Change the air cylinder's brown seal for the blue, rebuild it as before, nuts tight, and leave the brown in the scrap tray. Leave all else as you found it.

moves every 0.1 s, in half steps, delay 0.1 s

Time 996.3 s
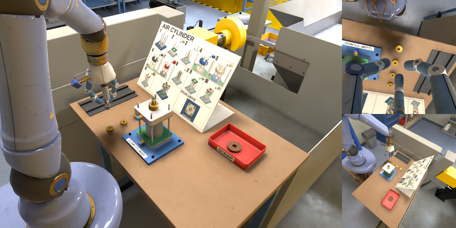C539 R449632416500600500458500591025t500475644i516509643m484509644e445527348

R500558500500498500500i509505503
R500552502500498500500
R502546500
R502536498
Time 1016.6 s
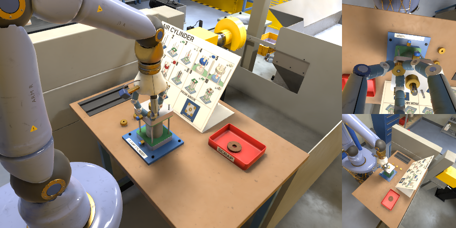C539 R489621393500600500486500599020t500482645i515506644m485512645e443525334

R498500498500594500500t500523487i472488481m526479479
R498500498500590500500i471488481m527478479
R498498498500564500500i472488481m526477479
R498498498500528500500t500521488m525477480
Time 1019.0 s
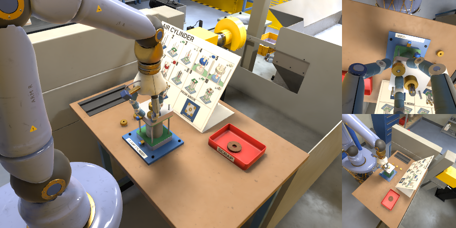C539 R489621392500600501457499590034t500475646i522512647m478513647e443525334

hold
Ri499500500
Rt500504500i496498500m504497500
hold
Rt500504500i496497500m504497500
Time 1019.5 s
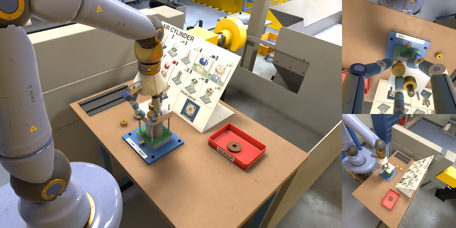C539 R489621392500600501457500590029t500478646i520512647m480511647e443525334

Rt500501500i498499499m502499499
Rt500510496i486492493m514492493
Rt500521489i474485482m527484482
Rt500524486i471483478m532482476
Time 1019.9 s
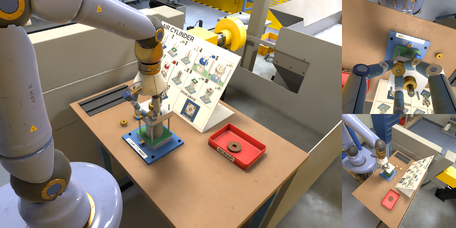C539 R489621392500600500457500590021t500482645i515508644m483510646e443525334

Rt500518490i478488485m526486483
R500496500500524500500t500517491i478489486m525487484
R500496500500560500500
R500496500500584500500m525486483
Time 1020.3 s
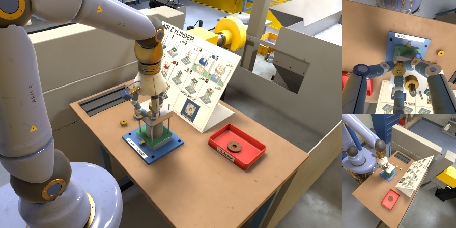C539 R489621392500600500477500597020t500482645i515508644m483510645e443525334

R500496500500594500500t500518490i475488484m527485482
R500496498500594500500t500521488i472486480m530483478
R500496498500592500500t500524486i469484477m532481475
R498496498500566500500t500524485i468484475m533480473
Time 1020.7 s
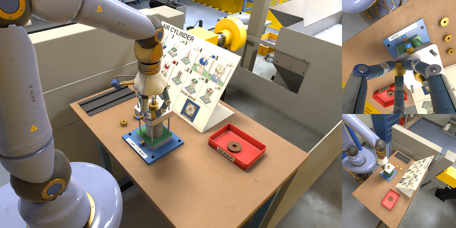C539 R489621393500600500546500589019t500483644i515508644m484510645e443525334

R498496498500528500500m533480474
Rt500523486i468485476m532481474
Rt500522486
R500496498t500521487i470485477m531481476
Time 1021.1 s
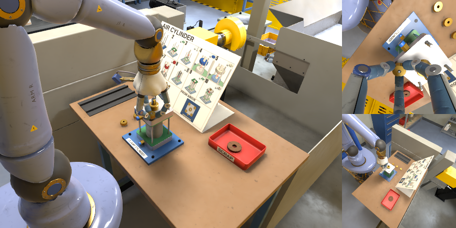C539 R489621393500600500557500582019t500483644i515508644m483510645e443525334

Rt500511495i484492491m516490491
Rt500500501i500499500m501500500
Rt500499500i501500500m499500500
Rt500499500i501500500m499500500
Rt500498499i501500499m499500499
Rt500498499i501501499m499501499
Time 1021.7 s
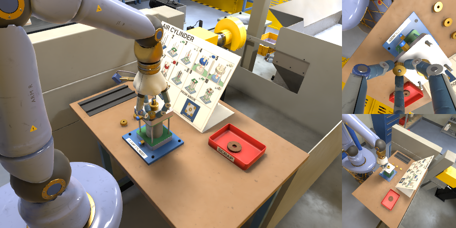C539 R489621393500600500556500583025t500481645i518509645m481511646e443525334

Rm498501499
Rm499501500
R500500500500476500500
R500500500500440500500
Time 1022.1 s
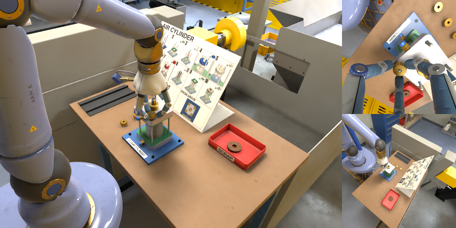C539 R489621393500600500550500587028t500479644i519510645m480512645e443525334

R500500500500416500500t500498501i502501501m499500501
R500500500500406500500t500496502i503502502m498500501
R500500500500406500500t500496502
R500500500500410500500t500497501i502502501
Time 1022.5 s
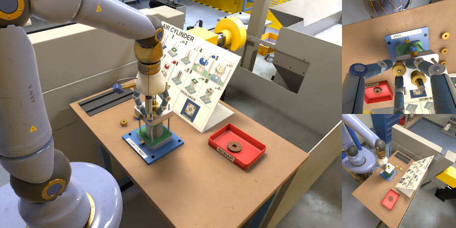C539 R489621392500600500485500599032t500476646i521512646m478512646e443525334

R500500500500436500500
R500500500500472500500i501501500m499501500
hold
hold
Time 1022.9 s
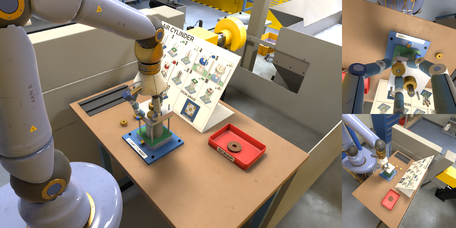C539 R489621392500600501457499590035t500475646i522513646m477513646e443525334

R500500500500500500500t500502500i497499500m502499500
Rt500504500i496498500m504498500
hold
Rt500504500i496497500m504498500
Rt500503499i495497498m505497498
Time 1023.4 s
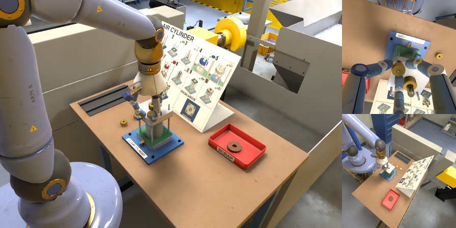C539 R489621392500600501457499590027t500479646i518511646m481511646e443525334

Rt500516492i479488488m521488488
Rt500522488i473484481m528484481
Rt500517491i480488487m522487486
R500496498500508500500t500519490i477486485m525485484
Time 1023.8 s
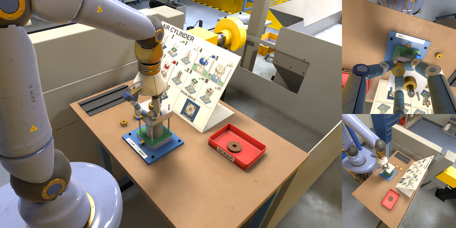C539 R489621392500600501457499590020t500482645i514508645m484510645e443525334

R502496498500542500500i478488485m524485484
R502498500500576500500
R500498500500592500500t500520489i474488482m525481481
R500498498500594500500t500522488i471487480m526478479
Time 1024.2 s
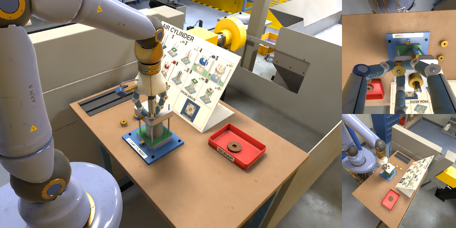C539 R489621393500600500504500600019t500482645i515506645m486512645e443525334

R500498498500592500500t500524486i469487477m528477476
R500498498500580500500t500523487i469487478m527477477
R500498496500548500500t500522487i470487479m526477478
Rt500521488i470488480
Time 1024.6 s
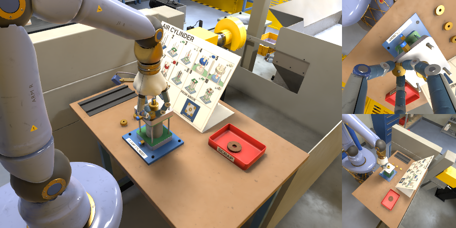C539 R489621393500600500556500583019t500483645i515507645m486512645e443525334

Rm525476479
hold
R500500498500500500500
Ri471489480m524476479
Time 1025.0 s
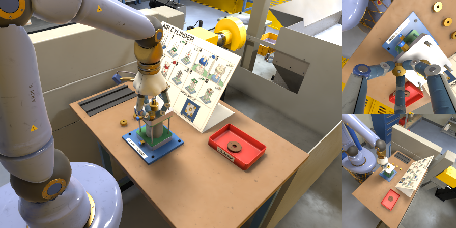C539 R489622393501600500557499582019t500483645i515507645m485512645e443525334

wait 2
Rt500517491i477490485m522483484
Rt500507497i490496495m509492495
Rt500499500i501500500m500500501
Rt500499500i501500500m499500500
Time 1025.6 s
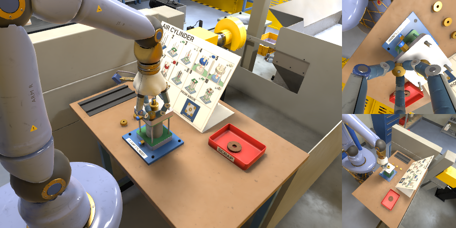C539 R489621393501600500557499582021t500482645i516508645m484513646e443525334

Rt500498500i501501500m499500500
Rt500498500i501501500m498500500
Rt500497500m498500500
Rt500498500i501501499m498500499
hold
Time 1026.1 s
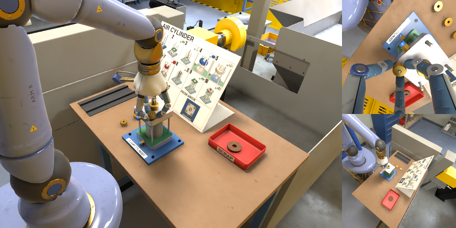C539 R489622393500600500557500582028t500478645i518510645m481513645e443525334

Rt500501500
R500498500500496500500
R500498500500464500500t500499501i502501501m499500501
R500498498500428500500t500497501i503502501m498500501
R502498498500410500500t500496501i503502502m498500501
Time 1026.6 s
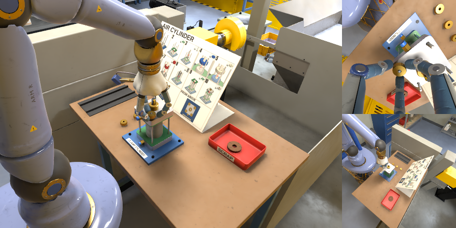C539 R489621393500600500540500592029t500478646i519511645m480513646e443525334

R500498500500406500500i502502501m498500501
R500500500500408500500
R500500500500414500500
R500500500498446500500
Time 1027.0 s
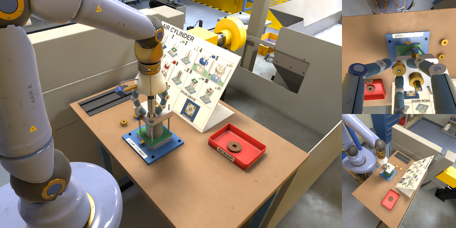C539 R489621392500600501472499596034t500475646i522513646m478513647e443525334

R500500500498480500500t500499500i501500500
hold
hold
Rt500501500i499499500m502498500
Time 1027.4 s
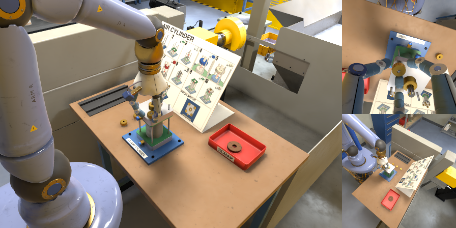C539 R489621392500600500456500590036t500474646i523513646m478513647e443525334

Rt500504500i496498500m504497500
Rm504497500
Rt500504500i496498500m504498500
Rt500499500i499500500m501499499
Rt500507497i490494495m512493494
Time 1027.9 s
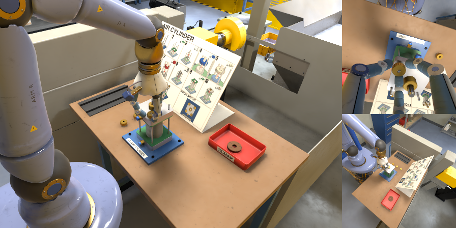C539 R489621392500600500456500590027t500478646i518511646m481511647e443525334

Rt500519490i477487485m526485483
Rt500529483i466481472m537479470
R500498498500506500500t500530480i463480467m540478463
R500496498500536500500t500525485i468482474m536481471
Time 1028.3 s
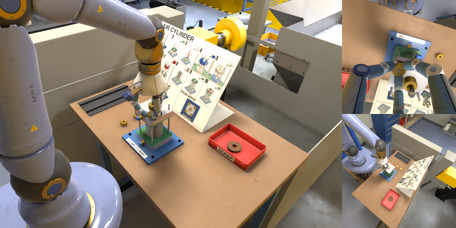C539 R489621392500600500458500591019t500484644i515508644m483509645e444525334

R498496500500570500500t500518489i473486481m530484478
R498496500500588500500m530483478
R498496498500594500500t500521487i469485477m533481474
R500496498500594500500t500524485i466483473m536479470
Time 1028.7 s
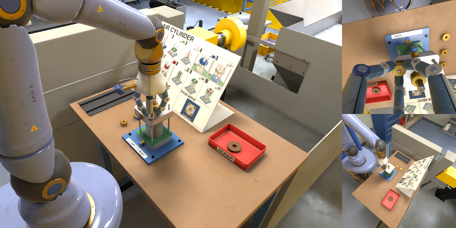C539 R489621392500600500518500598019t500483644i516507644m484510645e443525334

R500496498500586500500t500526483i464483470m537479467
R500496498500554500500
Rt500525484i464483471m536479468
hold
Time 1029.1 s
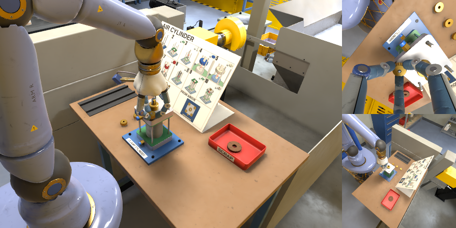C539 R489621393500600500556500583019t500484644i516507644m484510645e443525334

R500496498500500500500
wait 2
Rt500520488i470486478m531482476
Rt500508496i487494494m513492493
Rt500499500i500500501m500500501
Rt500499500i501500500m499500500
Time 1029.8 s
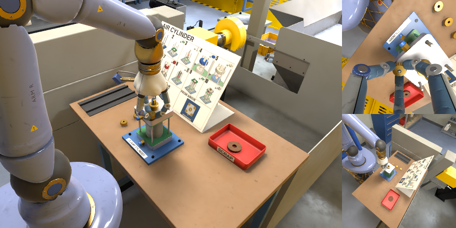C539 R489621393500600500557500582020t500483644i517508645m484510646e443525334

Rt500499499i501500499m499500499
Rt500498500i501500499m499500499
Rt500498500i500500499
Rt500499500m499501500
R500500500502496500500
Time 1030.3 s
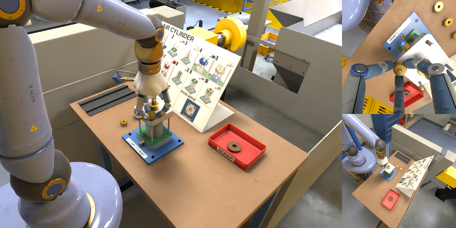C539 R489621392500600500557500582026t500480644i519509645m482511646e443525334

R500500500502466500500t500501500
R500500500500430500500
R500500502500410500500
R500500500500406500500
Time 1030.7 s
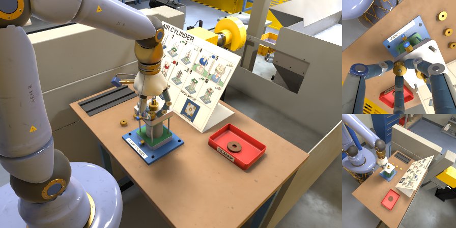C539 R489621392500600500524500597026t500481644i519509645m481512646e443525334

R502500500500408500500
R500500500500414500500
R500500500500446500500
R500498500500480498500
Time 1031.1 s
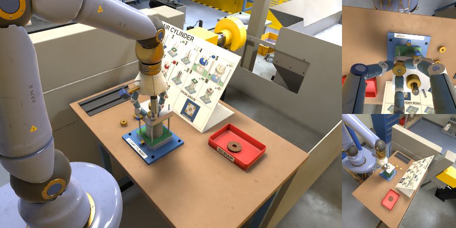C539 R489621392499600501460499592026t500480644i519509645m481512646e443525334

hold
hold
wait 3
R500502502t500501499
hold
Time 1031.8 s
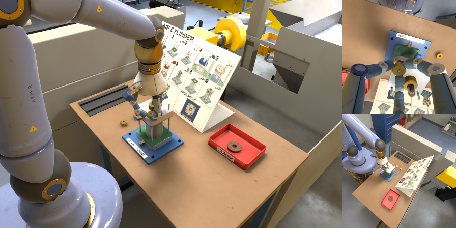C539 R489621392500600501457500590026t500480644i519509645m481512646e443525334

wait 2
Rt500494503i499501502m503498501
hold
Ri498501501
Rt500505498i493497497m507495496
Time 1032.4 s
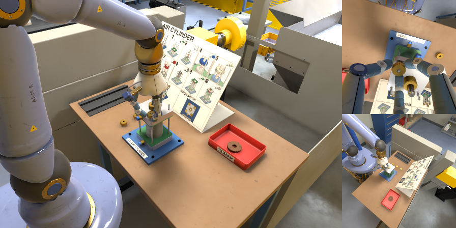C539 R489621393500600501457500590028t500475646i518510646m483511647e443525334

Rt500522490i476486484m525485483
Rt500534480i463479468m538478466
Rt500533478i461478462m541477459
Rm539477461
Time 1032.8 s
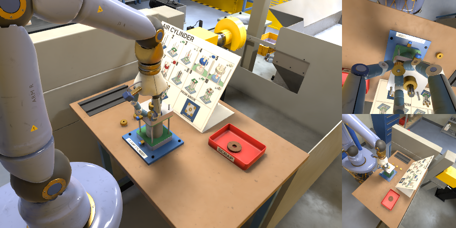C539 R489622393500600501457500590019t500481644i515509644m486509645e444525334

R498496498500518500500t500530480i463477465m538477463
R498496498500554500500t500529481m538478464
R498496498500582502500i464477466m538478464
R498496498500594502500
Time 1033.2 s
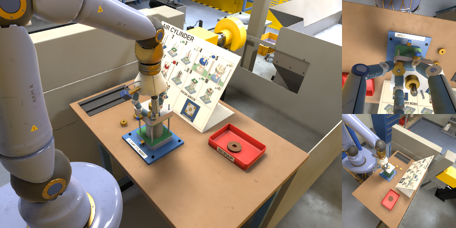C539 R489622393500600500482500598019t500482644i514510644m486509645e444525334

R498496500500594500500
R498496500500592500500t500528482i464478467m537478465
R498496498500574500500
R498496500500538500500
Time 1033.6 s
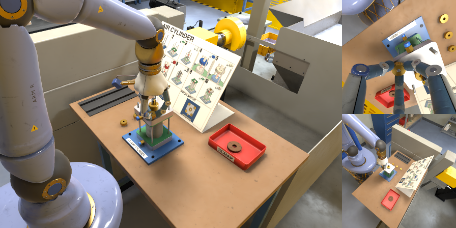C539 R489622393500600500548500588019t500482644i514509644m486509645e444525334

hold
hold
Rt500523486i470481475m532482474
Rt500509496i487492493m514492493
Rt500499500i500500501m500500501
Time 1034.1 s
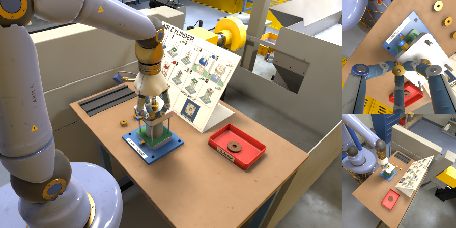C539 R489622393500600500557500582020t500481644i515510645m485509645e444525334

Rt500499500i501500500m499500500
Rt500499499i501501499m499500499
Rt500499500i501501499m500500499
Rt500499500m500500499
hold
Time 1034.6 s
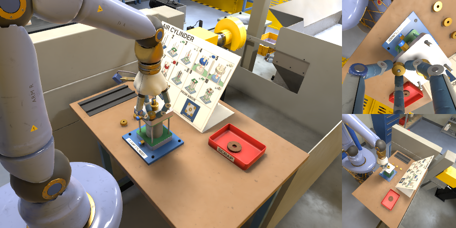C539 R489621393500600500557500582026t500479644i517511645m482510646e443525334

R500500498500496500500m501500499
R500500498500466500500t500501500
R500500500500430500500t500502500
R500500500500410500500i500499500
